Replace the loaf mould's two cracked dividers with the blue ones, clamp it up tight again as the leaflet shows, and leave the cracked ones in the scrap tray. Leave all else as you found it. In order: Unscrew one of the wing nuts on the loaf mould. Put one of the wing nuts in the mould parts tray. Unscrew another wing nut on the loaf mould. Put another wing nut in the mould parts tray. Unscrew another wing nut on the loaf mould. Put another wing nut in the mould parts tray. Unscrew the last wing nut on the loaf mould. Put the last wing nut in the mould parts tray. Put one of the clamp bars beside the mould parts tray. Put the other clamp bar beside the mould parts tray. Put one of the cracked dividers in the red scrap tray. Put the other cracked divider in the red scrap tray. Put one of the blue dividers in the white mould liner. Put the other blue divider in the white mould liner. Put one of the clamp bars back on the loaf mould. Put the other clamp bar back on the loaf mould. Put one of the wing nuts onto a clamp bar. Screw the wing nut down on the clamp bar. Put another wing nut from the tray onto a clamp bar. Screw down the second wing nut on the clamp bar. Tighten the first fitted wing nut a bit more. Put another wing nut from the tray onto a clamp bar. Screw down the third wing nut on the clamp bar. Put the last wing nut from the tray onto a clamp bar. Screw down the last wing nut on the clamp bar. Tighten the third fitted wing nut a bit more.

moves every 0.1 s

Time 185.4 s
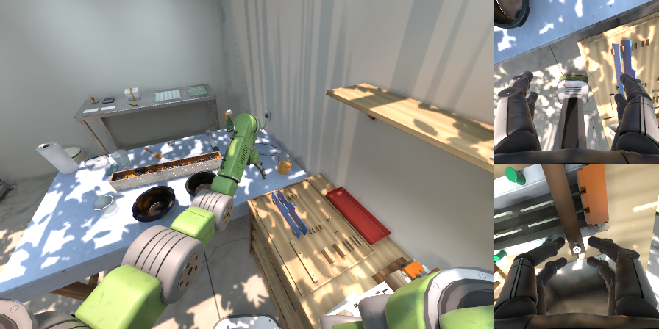C543 R663673234500600500509500400033t519475647i518525647m482525647r482475647e586611240 L496639380499600499600501505126t518574647i518426647m482426647r482574647e472601311

R498499499500556500500
R499499499500557500500
R499499499500557500500
R499499499500558500500
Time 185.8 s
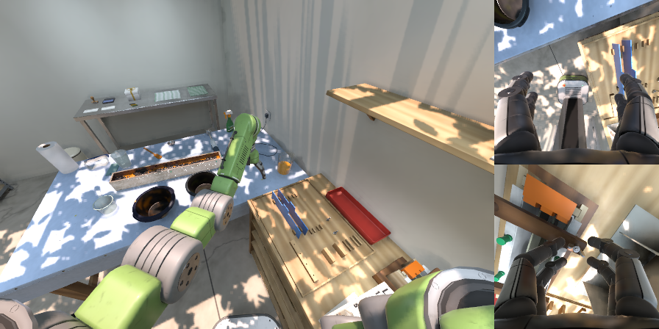C543 R663673234500600500434500425033t519475647i518525647m482525647r482475647e586614240 L496639380499600499600501505126t518574647i518426647m482426647r482574647e473601311

R499499499500558500500
R499500499500558500500
R499500499500558500500
R499499499500557500500
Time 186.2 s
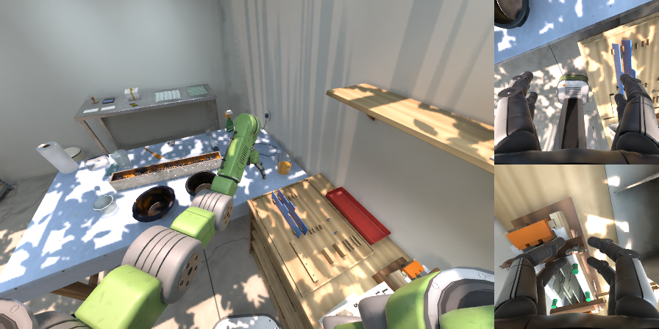C543 R663673233500600500400500500033t519475647i518525647m482525647r482475647e587618240 L496639380499600499600501505126t518574647i518426647m482426647r482574647e472601311

R499499499500558500500
R499499498500557500500
R499499499500554500500
R499499499500548500500
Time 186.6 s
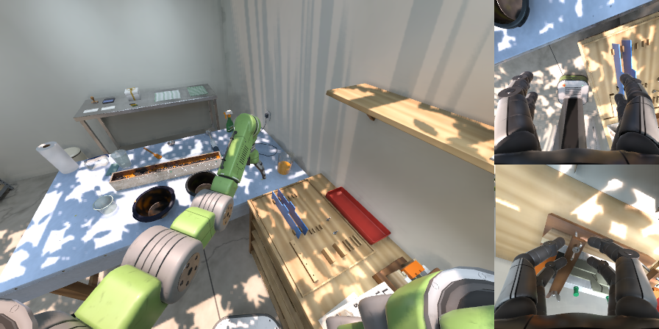C543 R663673233500600499431501573033t519475647i518525647m482525647r482475647e587621240 L496639380499600499600501505126t518574647i518426647m482426647r482574647e472601311

R499500499500532500500
R499499499500514500500
R499499499
hold
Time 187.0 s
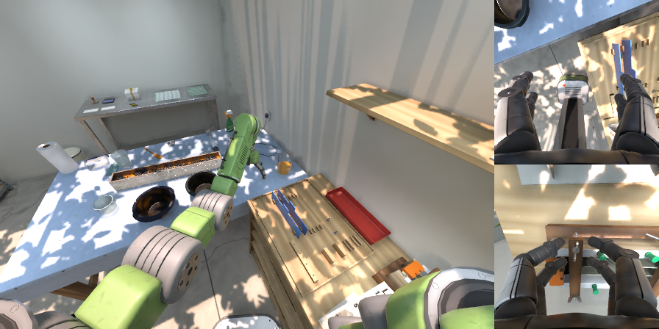C543 R663673233500600499455501589033t519475647i518525647m482525647r482475647e588623240 L496639380499600499600501505126t518574647i518426647m482426647r482574647e472601311

Rt500501500i500499500m500498500r500501500
Rt500507500i500493500m500493500r500507500
Rt500512500i500488500m500487500r500512500
Rt500512500i500488500m500488500r500512500
Rt500503499i500496499m500495499r500504499
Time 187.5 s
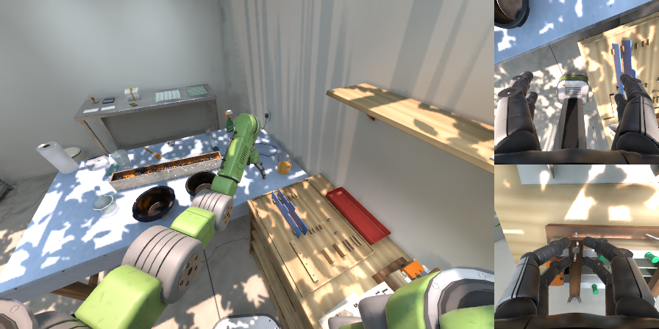C543 R663673233500600499455501589014t519486647i518515647m482515647r482485647e588623240 L496639380499600499600501505126t518574647i518426647m482426647r482574647e472601311

Rt500501500i500499500m500498500r500501500
Rt500501500i500499500m500498500r500501500
R499499499500488500500t500506499i500493498m500493498r500507498e499495501
R499499499500470500500t500501500i500499500m500499500r500501500
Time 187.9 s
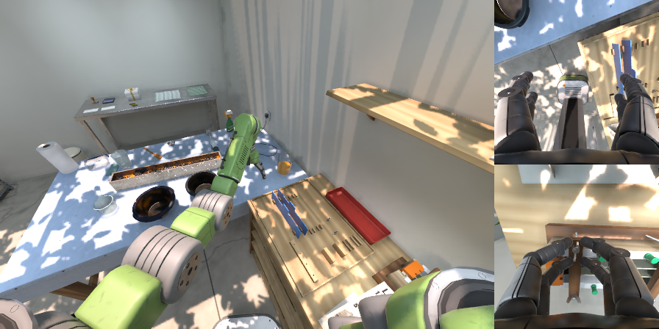C543 R663673233500600499449501586008t519488646i518512646m482511647r482487646e588622240 L496639380499600499600501505126t518574647i518426647m482426647r482574647e472602311

R499499499500455500500t500501500i500499500m500499500r500501500
R499499499500447500500t500502499i500495498m500496498r500506498
R498499499500444500500t500507497i500489495m500490495r500512495
R499500499501443500500t500508496i500487494m500488494r500514494
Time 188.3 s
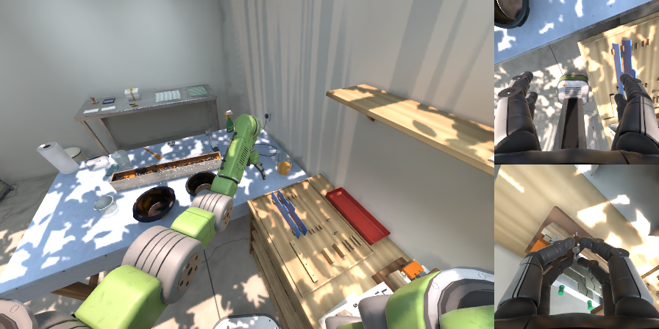C543 R663674233500600499405500531002t519492645i518510645m482506644r482488646e587620240 L496640380499600499600501505126t518574647i518426647m482426647r482574647e472602311

R499499499501442500500i500489496m500491497r500513495
R499499498500442499500
R499499499500442499500t500504499
R499499499500442500500r500510496e499488500
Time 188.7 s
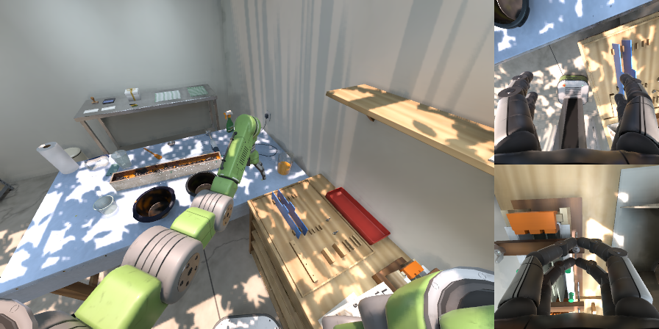C543 R663674233501600500413501451000t519493644i518508645m482504644r482490646e586617240 L496640380499600499600501505126t518574647i518426647m482426647r482574647e473602311

R499499499500442500500t500503499i500492497m500494497r500509496 Le501502501
R499499499500442500500t500502499i500494497m500496498r500507497e500490500
R499499499500442500500t500499500i500497499m500499499r500504498
R500500499501443500500i500499499m500501500r500503499
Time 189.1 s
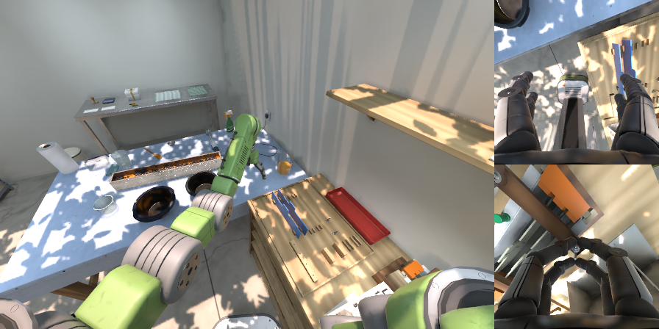C543 R663674234500600500478500402000t519493645i518509645m482505644r482490646e586612240 L496639381499600500600501505126t518574647i518426647m482426647r482574647e473602311

R499500498501446500500t500498501i500499500r500501500
R499500498500452500500t499500500i500497499m500499500r500503499
R499500499500468500500t500503499i500493497m500495498r500508497
R499499499500486500500i500494498r500507497
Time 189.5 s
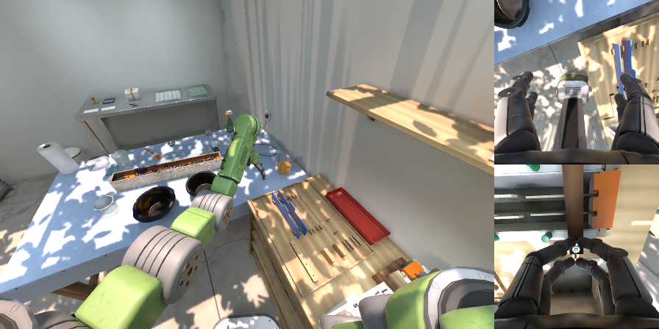C543 R663674233500600500543501410001t518492645i518509645m482505644r482490646e586610240 L496640380499600499600501505126t518574647i518426647m482426647r482574647e473602311

R499499499t500501500i500497499m500498500r500504499
Rt500499500i500499499m500500501r500502499
hold
Ri500499500m500500499r500501500
Rt500501500i500499500m500499499r500501500
Rt500499500i500501500m500500499r500499500
Ri500502500m500501500r500498500
Rt500497500i500503500m500502500r500497500
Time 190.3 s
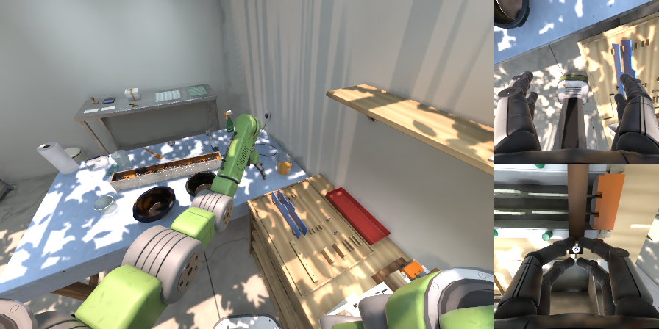C543 R663674233500600500545501411004t519491645i518511645m482507645r482488646e586610240 L496640380499600499600501505126t518574647i518426647m482426647r482574647e472602311

Rt500496500i500504500m500504500r500496500
Rt500489501i500510501m500512501r500490500
Rt500487501i500511501m500515501r500489500
Ri500510501m500513502
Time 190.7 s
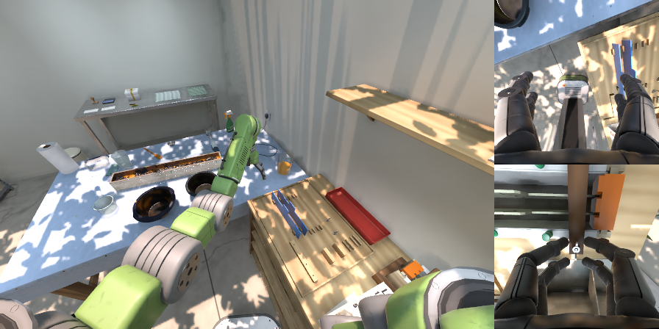C543 R663674233500600500545501411025t519479646i518520646m482518646r482479646e586610240 L496640380499600499600501505126t518574647i518426647m482426647r482574647e472602311

Rm500508501
hold
Rt500499500m500502500
R499499499500512500500
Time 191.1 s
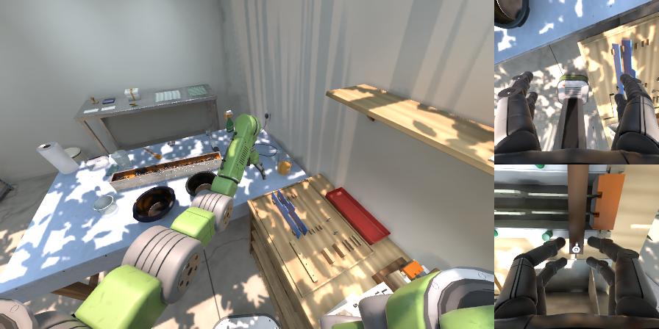C543 R663674233500600500544501410032t519476646i518524647m482524647r482476646e586610240 L496640380499600499600501505126t518574647i518426647m482426647r482574647e472602311

R499499499500530500500
R499499499500545500500
R499500499500553500500
R499499499500557499500
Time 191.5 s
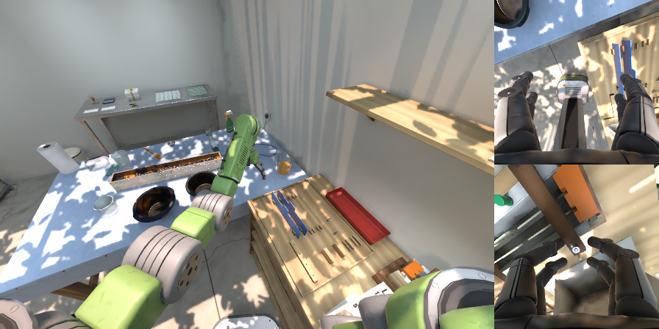C543 R663674233500600501479500402033t519476646i518524647m482524647r482476646e586612240 L496640380499600499600501505126t518574647i518426647m482426647r482574647e472602311

R499499499500558499500
R499500499500557500500
R499500499500557500500
R499500499500558500500
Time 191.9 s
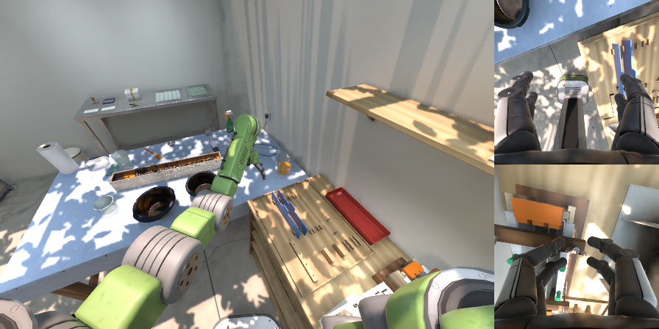C543 R664674233501600500414501449033t519476646i518524647m482524647r482476646e586616240 L496640380499600499600501505126t518574647i518426647m482426647r482574647e472602311

R499499499500558500500
R499499499500558500500
R499499499500557500500
R499499499500557500500
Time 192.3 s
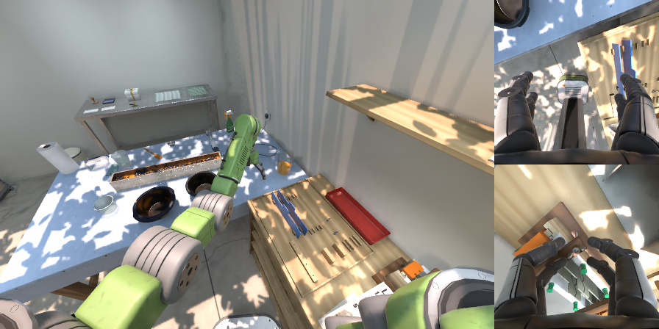C543 R664674233500600499405501530033t519476646i518524647m482524647r482476646e587620240 L496640380499600499600501505126t518574647i518426647m482426647r482574647e472602311

R499499498500557500500e502504500
R499499498500554500500
R499499499500548500500
R499499499500533500500
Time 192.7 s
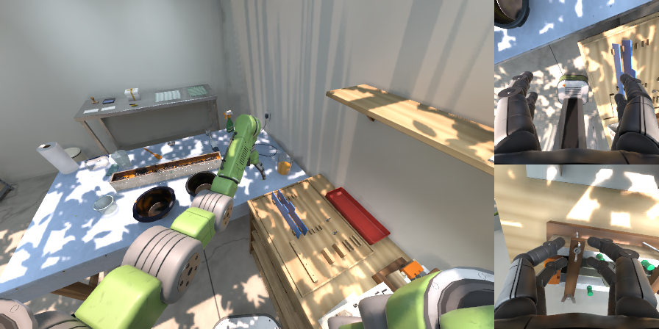C543 R663674233500600499449501586033t519476646i518524647m482524647r482476646e588622240 L496640380499600499600501505126t518574647i518426647m482426647r482574647e472602311

hold
R499499499500503500500
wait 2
Ri500499500m500499500
Rt500506500i500493500m500493500r500505500
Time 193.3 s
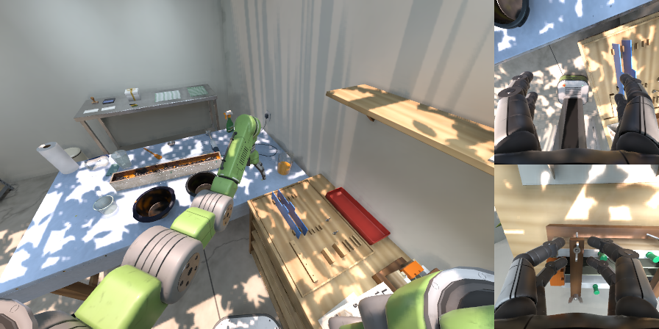C543 R663674233500600499455501589033t519476646i518524647m482524647r482476646e588623240 L496640380499600499600501505126t518574647i518426647m482426647r482574647e472602311

Rt500511500i500488500m500488500r500511500
Rt500511500i500488500m500488500
Rt500504500i500495500m500495500r500509500
Rt500504500i500496500m500496500r500504500
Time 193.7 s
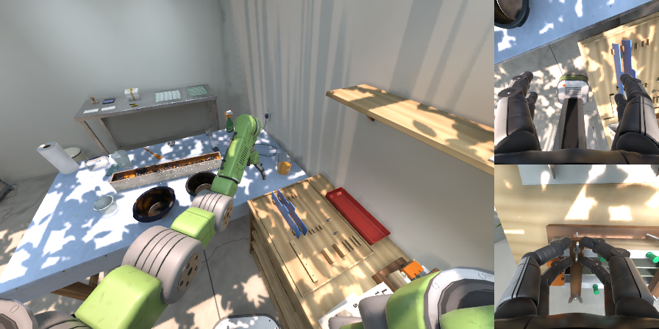C543 R663674233500600499455501589011t519486646i518513647m482513647r482486646e588623240 L496640380499600499600501505126t518574647i518426647m482426647r482574647e472602311

Rt500501500i500497499m500497499r500501500
Rt500505498i500492497m500492497r500505498
Rt500502500i500499500m500499500r500502500
R499499499500487500500t500502499i500496499m500497499r500504499
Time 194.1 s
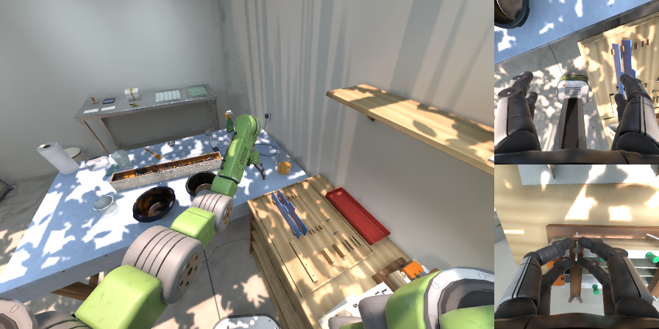C543 R663674233500600499455501589005t519490645i518510646m482508645r482490645e588623240 L496640380499600499600501505126t518574647i518426647m482426647r482574647e472602311

R499499498500470500500t500504499i500492497m500494498r500507498
R499499499501455500500t500507497i500487494m500489495r500511495
R499499499501447500500
R499499498500443499500t500496502i500503501m500505502r500498501
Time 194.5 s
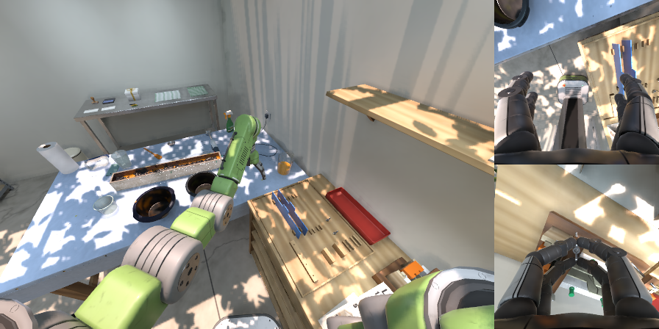C543 R664674233500600500413500550000t519493644i518508645m482506645r482491645e587621240 L496640380499600499600501505126t518574647i518426647m482426647r482574647e472602311

R499499499500443499500t500495503i500504502r500497502
R499499499500442500500t500495503i500504502m500506503
R499499499500442500500t500498501i500502501m500503501r500499501
R499500499500442500500t500501500m500501500
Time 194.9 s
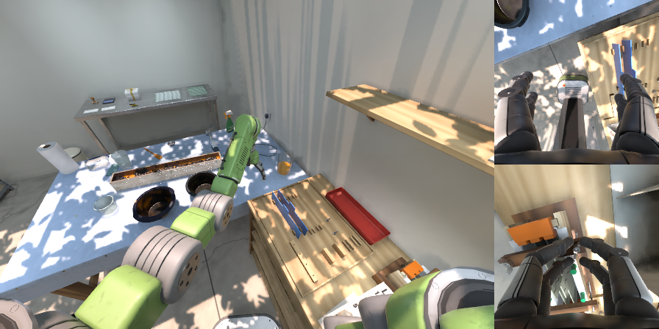C543 R664674233501600500405501470009t519488647i518513647m482512647r482487648e587618240 L496640380499600499600501505126t518574647i518426647m482426647r482574647e472602311

R498500499500443500500t500501499m500499499
R498499499500443500500i500499500r500503499e499489500
R498499499500442500500i500498500m500499500r500504499
R499499499500442500500i500497499r500505498
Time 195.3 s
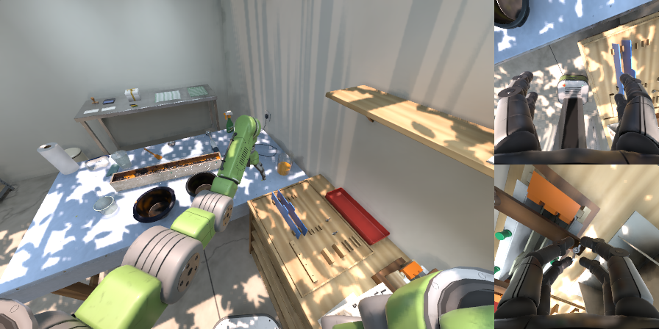C543 R663675233500600500458500409009t519489646i518514648m482511646r482485648e586615240 L496641380499600499600501505126t518574647i518426647m482426647r482574647e472602311

R499499499501442500500r500506498
R499499499501446500500i500496498r500507497
R499499499500452500500
R499499499500468500500i500495498r500507497
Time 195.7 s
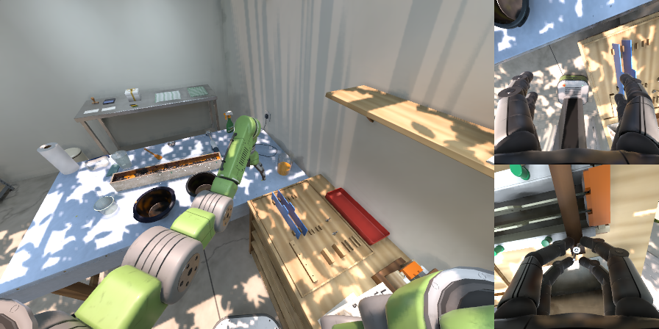C543 R663675234499600501533501406008t519489646i518513647m482511647r482487647e586612240 L496641380499600499600501505126t518574647i518426647m482426647r482574647e472602311

R499498498500485500500
Ri500495498r500506498
Rr500507498
R499497499t500498500i500498499m500502500r500505498 L499497498
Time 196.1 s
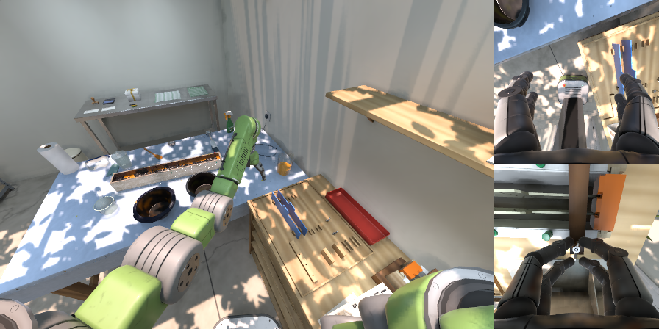C543 R663675233499600500546501411005t519489646i518511646m482511647r482489647e586611240 L496641380499600499600501505126t518574647i518426647m482426647r482574647e472602311

Rt500493500i500505499m500507500r500497498
Rt500488500i500513500m500513500r500489499
Rt500489500i500515500m500512500r500485499
Ri500511501r500488501
